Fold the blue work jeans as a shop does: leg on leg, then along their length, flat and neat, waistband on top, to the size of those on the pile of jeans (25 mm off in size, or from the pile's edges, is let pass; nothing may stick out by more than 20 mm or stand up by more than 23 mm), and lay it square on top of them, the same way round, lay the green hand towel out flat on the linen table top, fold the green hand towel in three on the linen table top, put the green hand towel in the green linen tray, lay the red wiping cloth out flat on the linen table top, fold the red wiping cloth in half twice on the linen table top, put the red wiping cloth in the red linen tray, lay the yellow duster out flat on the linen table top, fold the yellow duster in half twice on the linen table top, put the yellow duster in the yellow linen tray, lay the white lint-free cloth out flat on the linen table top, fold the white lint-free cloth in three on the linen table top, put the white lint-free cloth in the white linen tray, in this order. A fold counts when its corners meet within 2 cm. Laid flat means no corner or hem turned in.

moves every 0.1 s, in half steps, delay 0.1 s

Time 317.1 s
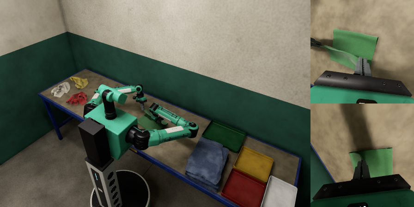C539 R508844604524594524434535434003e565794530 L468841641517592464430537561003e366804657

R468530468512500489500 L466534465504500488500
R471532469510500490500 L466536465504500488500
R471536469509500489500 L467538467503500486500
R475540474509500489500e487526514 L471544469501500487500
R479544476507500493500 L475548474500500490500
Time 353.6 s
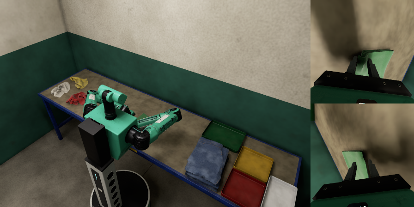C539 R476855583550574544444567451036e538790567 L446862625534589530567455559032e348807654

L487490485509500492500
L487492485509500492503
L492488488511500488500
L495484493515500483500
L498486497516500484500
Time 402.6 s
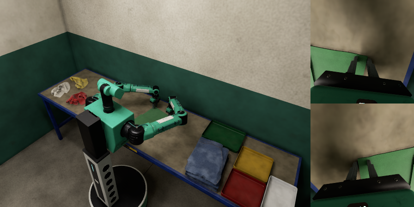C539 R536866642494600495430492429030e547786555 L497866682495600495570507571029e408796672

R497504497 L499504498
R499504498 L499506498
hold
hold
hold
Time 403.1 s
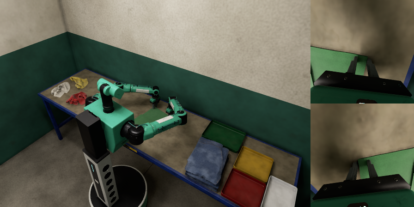C539 R536867642494600495430492429030e547786556 L497867682495600495570507571029e408796672

R499504498
hold
L499504498
R499504498500500500496 L499504498498500501497
R497504497 L497504497
R496504495500500500492 L496502495498500501495
L495502494
R496504495500500500495 L496504495500500500496
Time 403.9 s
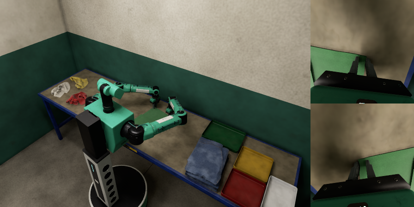C539 R536867642494600494430492429022e547786556 L497867681495600495570507571022e408796671

R495502494 L496504495
R496504493500500500494 L495504494498500501494
R498504494
R496504495498500501495 L495504497498500501495
R496504495 L495502497
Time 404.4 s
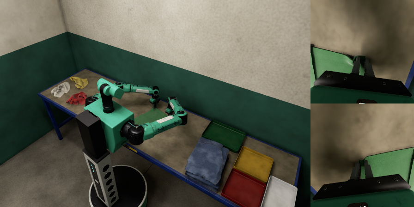C539 R535867641494600495430492429010e548786555 L496867681495600494570508571011e408796672

R496504495497500500497 L495504497498500501495
R496504493 L493504495
R498504494 L495504494501500502495
L495504497501500502495
R496504495 L495504497
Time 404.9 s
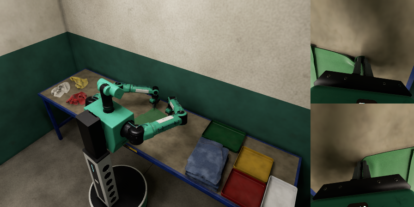C539 R535867641494600493430491429005e548786555 L495867680494600494570508571008e407796672

hold
hold
R499504496498500501495
hold
R499502498500500500500
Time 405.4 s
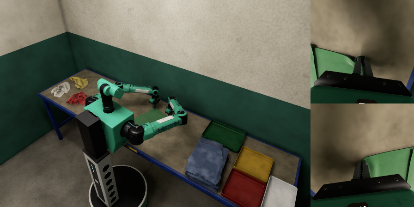C539 R534867641493600493430490429003e548786555 L495867680494600494570509571008e407796672

hold
R500504497
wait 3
R495486494502500499500 L493486495502500499500
R491470489505500496500 L489470491503500497500
R488460486506500495500 L488460486505500496500
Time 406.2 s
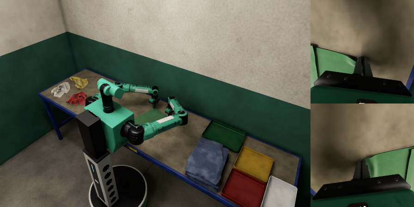C539 R534865640494600494430491429003e548786554 L495865679495600495570508571004e406796672

R490458485503502495500 L487456488506500495500
R490458488503502495500 L488458489506500495500
R491460489505500496500 L491464492505500496500
R493476492 L493476495
hold
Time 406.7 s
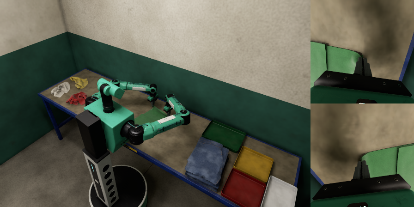C539 R531855637498600499429498429003e552779549 L492855677499600499571501571004e400792675

L499498498
hold
hold
R492486491502500496500 L492486491503500497500
R486476483503500495500e505480493 L483474483505500496500
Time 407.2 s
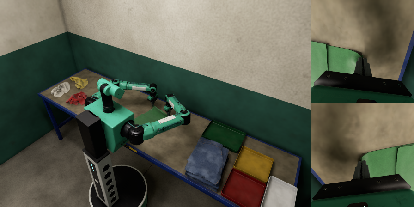C539 R531854637498600498429498429003e552779549 L492854677499600499571501571004e400791676

R479464479506500495500 L478464477506498495500
R475460474508500493500 L474460473508500493500
R472460471508500493500 L472460471508500493500
R470462468506500492500 L470462468506500495500
R468466467506500492500 L467466465505500493500e468482509
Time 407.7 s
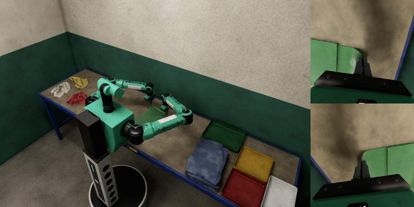C539 R526846632504600504429505429003e555772543 L486846671504600505570494571004e391788678

R466472466506500495500e505478485 L464470465506500492500
R463474463506500495500 L463474463508500493500
R462474462506500492500 L463476463506500495500
R463482460506500492500 L462480462506500495500
R463486460508500493500 L460484460508500493500
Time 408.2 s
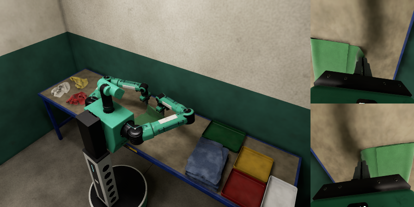C539 R515838621511599511430516430003e557766538 L476838661511599511569484570004e382784680

R462490459506500495500 L461488457508500493500
R459492459505500493500 L459490459506500495500
R460496460506500492500 L459496459506500495500
R460500460508500493500e500492500 L460500460506500495500
R461504457508500493500 L461502457505500493500
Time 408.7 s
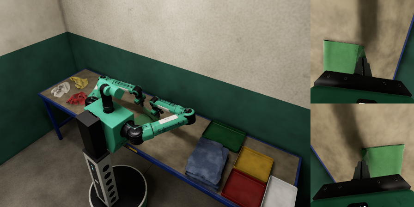C539 R505836611517597517431525432003e558764535 L465836650517597518568475569004e374784681

R461504457506500492500 L462504459506500492500
R461510457505500493500 L460510460508500493500
R462514462505500493500 L462512462506500495500
R462518462508500493500 L460516460506500495500
R464520462508500493500 L462520462508500493500e490512498
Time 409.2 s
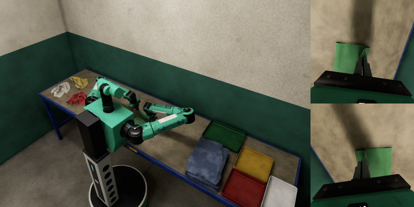C539 R495838601523595522433532433003e557765538 L456838640523595523566468568004e368786681

R466524464506500492500e490516528 L466526464508500493500
R469530464506500492500e485520532 L467530465508500493500
R470534468508500491500 L468534467508500493500
R474536470508500491500 L474532473508500493500
R476538473508500493500 L486520483
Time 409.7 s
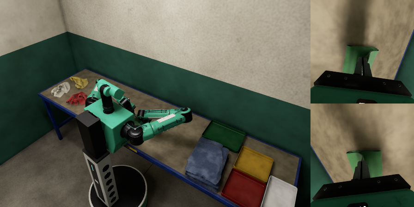C539 R486847591530591530436543436003e554770545 L446846630529591530564458565004e366792680

R479540476508500493500 L496508493
R487526485
hold
hold
hold
hold
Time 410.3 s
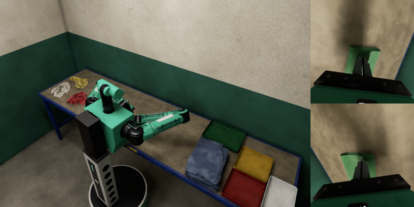C539 R482854588533588533438547438003e550778552 L445848629530590531563457564004e366795680

hold
R502500499 L500498500
R504500502 L501498502 B498500500
R507500505 L504498505 B495500500
R508498509502500499500 L508498509 B492500500
R512496514 L512498514 B490500500
R517498517 L513498518 B488500499
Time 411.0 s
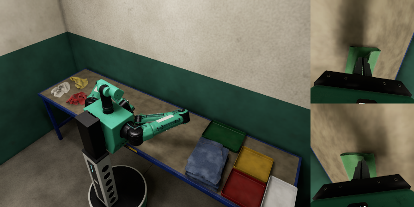C539 R482854588533588533438547438003e550778549 L445848629530590531563457564004e364795678

R519500518 L517498520 B487500499
R517498520 L517498520 B486500500
R516498518 L516498518 B486500500
R513498515 L513498518 B488500500
R513498512 L512498514 B490500500
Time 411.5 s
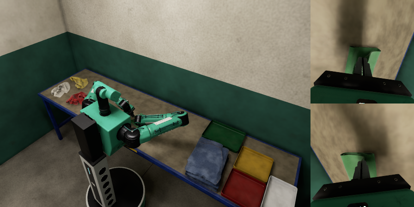C539 R482854588534588533438548438003e547776541 L445848629530590531563457564004e360793673

R511498509 L508498509 B493500500
L504498505 B496500499
R500500500
hold
hold
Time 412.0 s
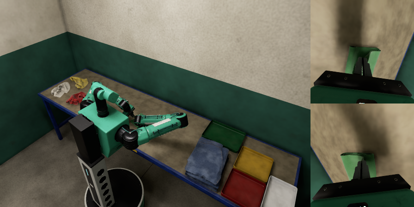C539 R482854588534588534438548438003e545776537 L445848629530590531564457564004e358793671

R500498497
hold
hold
hold
R507488505497500503500 L507492505498500501500
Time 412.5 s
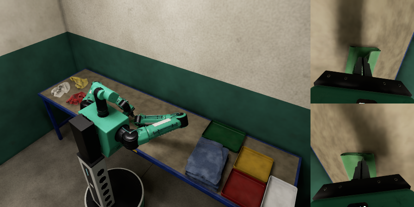C539 R482854588534588534438548438003e545776537 L445848629530590531563457564004e358793671

R515476514494500505500 L512484511495500504500
R524466521492500507500 L517476517494500505500
R528460526492498509500 L523472520495500507500
R529458528491498511500 L524470522494500508500
R529458528489500509500 L524470521492500507500
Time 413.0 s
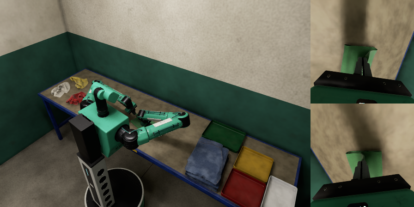C539 R488846593528592528435540435003e548770532 L450843633526593527565463566004e359790671

R531460529491500508500 L523470523492500507500
R532460531492500509500 L525472526492500507500
R533466532491500511500 L531474529492500509500
R536474535489500512500e500486494 L536474535491500511500
R537478537488500511500 L538476538489500509500
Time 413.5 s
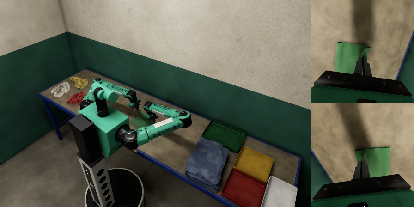C539 R497837602519596519432527432003e549764527 L457836641519596519568473568003e363785672

R537480537488500511500 L536480538489500509500
R536482538489500512500 L536480538491500511500
R537486537491500511500 L537482539489500512500
R540494537488500511500 L540492540489500512500
R538502538488500511500 L540502537488500511500e550496494
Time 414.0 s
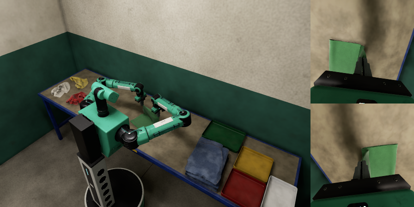C539 R507832613509599509430512429003e549763528 L468831652508599509570488570003e372782672

R538504538489500512500 L538506538489500512500
R536504535489500512500 L536506538489500512500
R529504528491500508500e487510530 L531504529491500508500
R520502520494500505500e488504523 L521502521494498505500
R509498511497500503500 L509498511
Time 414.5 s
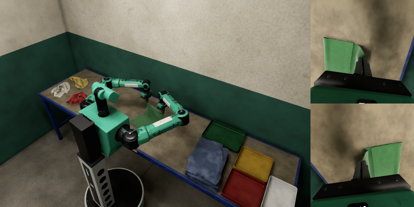C539 R516834622499600499430498429003e546766535 L477833661499600499571501571003e384782670

hold
R500498497
hold
hold
hold
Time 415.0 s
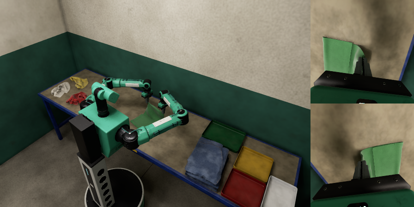C539 R517834623498600498430497429003e545766536 L478833663498600498570503571003e386782669

hold
hold
hold
R492508491502500499500 L493512492
R486520483503500497500 L485524486503500497500
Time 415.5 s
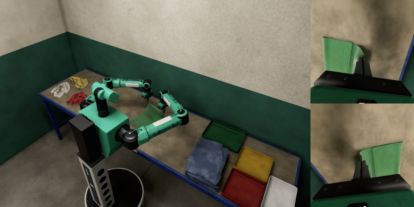C539 R517834623498600498430497429003e546766536 L478834663498600498570503571003e386782669

R476524473506500495500 L477528477508500493500
R468522467511500491500 L471526470511500491500
R462518462511500488500 L464520465512500489500
R460514460511500488500 L463514463512500487500e456504507
R462510462512500487500 L463512463511500488500
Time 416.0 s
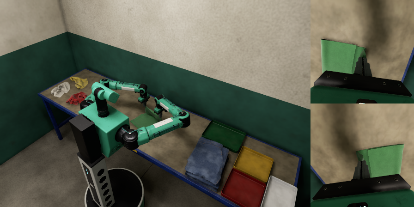C539 R509840615506600506430508429003e548768531 L471841655506600507570491571003e378786671

R463510461514500488500e505494488 L463512463511500488500
R462512459514500488500e503494492 L463512461514500488500
R462514459512500487500 L462512459514500488500
R463514461512500487500 L462514462512502487500
R464512462512500487500 L461514465512500487500
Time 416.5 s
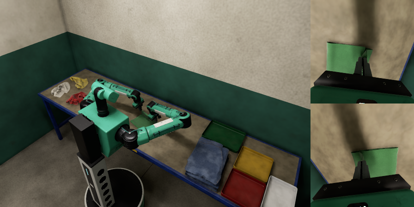C539 R499844605518597518432525431003e549766528 L462844645518597518568475569003e367786672

R463516461512500487500 L463518463514500488500
R463520461511500488500 L466520464512500489500
R464524462512500489500 L466522464512500489500
R465526466512500489500 L465524466512500489500
R465530466511500488500e488526529 L465528466511500488500
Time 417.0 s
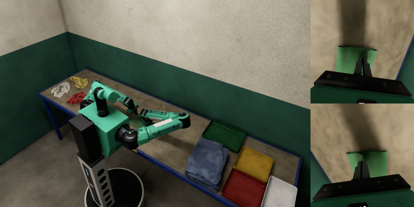C539 R491849596527592528435539434003e548770530 L453849637527592528565461566003e360791671

R467532465511500488500e485526532 L468530469509500489500e485528495
R470534468509500489500 L469534471509500492500
R472534471506500492500 L472534474509500492500
R478532474505500493500 L477532477506500495500
R484522482505500496500 L483522483505500496500
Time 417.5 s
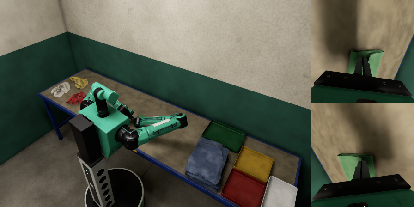C539 R482859587536586536440551438003e545779539 L444859629536586536560449561003e355800669

R492512491503500497500 L491510489
hold
hold
R500498497
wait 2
L499498498497500505505
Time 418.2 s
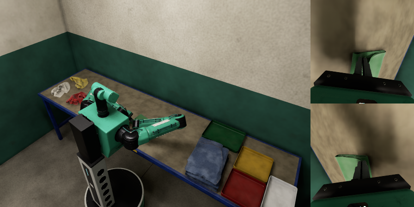C539 R480861586537585538441553439003e543783541 L443861627537585537560447561003e355802669

L497496497492500509512
L499494496489500509500
L499494496489500509508
L496494495489500512500
L496494495489500512500
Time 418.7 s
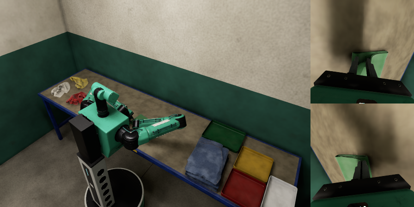C539 R480861586537585538441553439003e543783541 L442860627530590530564457564023e355800669

L492492491488500511500
L487492488488500511503
L483492486491500511500
L483492486491500511500
L483492486489500512500
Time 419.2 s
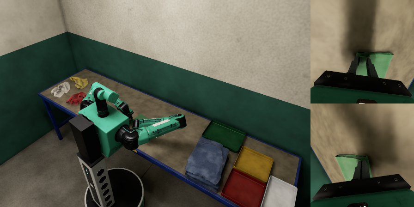C539 R480861586537585538441553439003e543783541 L439859624521596521567471568026e355798670

L484492488489500512500
L488486489488500511500
L492478491486500512503
L493474492488500513500
L493472492488500513500e511478504
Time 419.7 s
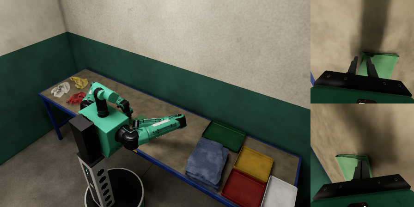C539 R480861586537585538441553439003e543783541 L436855622510599510570486570029e355795670

L495474494486500515500e510478505
L495476494488500513500
R500498497 L498484494492500507500
L499492496
hold
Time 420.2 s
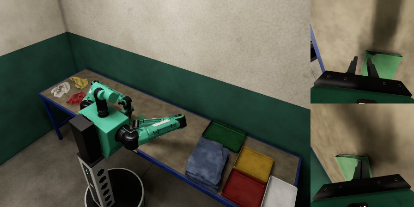C539 R480861586537585538441553439003e543783541 L435850621500600500570500571029e357791671

hold
R500498494
R499498490500500500514
R498496491494500505506
R498496494491500511509
R497496497488500513500
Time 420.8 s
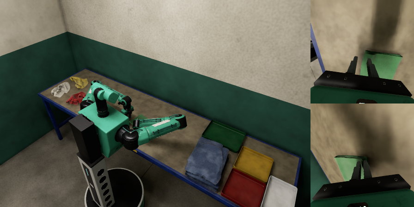C539 R480861585536586536440551438009e544782540 L435850621500600500570500571029e357791671

R498496494488500513516
R496496495488500513500
R496496495488500513500
R493494492486500512500e506486489
R489492488488500511500e505486493
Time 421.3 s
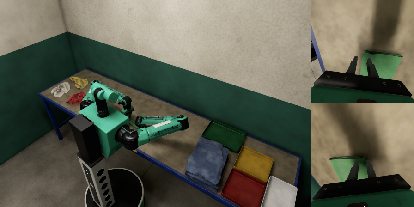C539 R479860584524594524434534433024e546780535 L435850621500600500570500571029e357791671

R487494488491500511500
R488494486489500512504
R488490486489500512500
R488490486488500511500
R491486489489500509500
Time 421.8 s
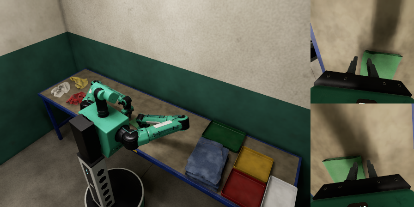C539 R476858581513598514431520430028e548778533 L435850621500600500570500571029e357791671

R493478492491500511500
R495472494489500512500
R496472493488500511505
R496472493488500511500
R495474494491500511497
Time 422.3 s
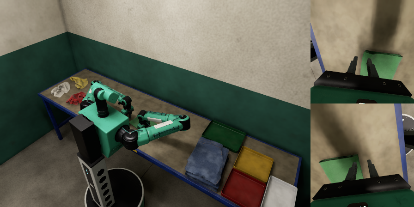C539 R475852579504600504430505429033e549775530 L435850621500600500570500571029e357791671

R497482497495500507500
hold
R499498498
hold
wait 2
R506512510508500491505e495498512 L508510501509500492505
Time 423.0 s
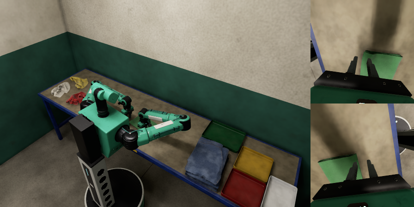C539 R474849579500600500430500429030e549773528 L435850621500600500570500571029e357791671

R514524522517500483504e491500521 L518522505518500484504
R516528528520500480500 L521528509520500480500
R518530527520500480500 L519530510520500480500
R513542521517500486500 L515540505515500484500
R508548512511500491500 L511546504511500491500
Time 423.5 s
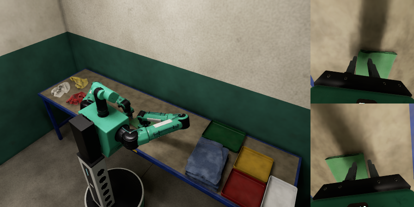C539 R478856584513598513431519430034e547775533 L439856623513598514569481570033e358794671

R504532505506500495500 L504532502
R500510500
hold
L500498497
hold
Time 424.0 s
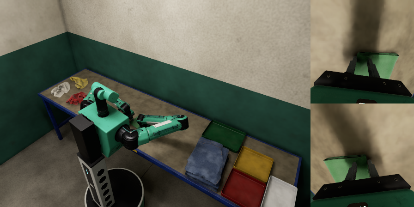C539 R479862586518597518432525431034e547779535 L440862623517597518568475569033e358798670

R500504497 L502504499
R500510497 L499510498
R499512498 L499512498
R499510498 L499510498
R499508498 L499508498
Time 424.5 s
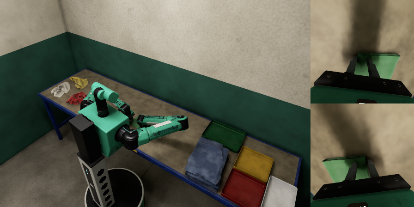C539 R479864586518597518432525431034e546781535 L440864623517597518568475569033e358799670

R500506497 L499506498
R500504497 L499504498
R499504498 L499504498
R499502498 L499504498
hold
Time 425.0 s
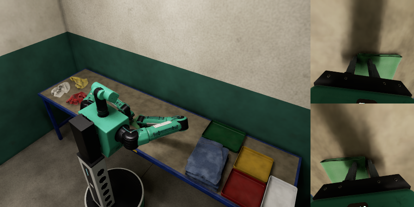C539 R479866586518597518432526431034e546782535 L440866623517597518568475569033e358800669

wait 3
R499504498
L499504498
R500504500500500500496 L500504500502500499496
R500502500502500499500
R500502500503500497495 L500504500503500497494
R501502502503500497500
R503502500503500497494 L500502500503500497494
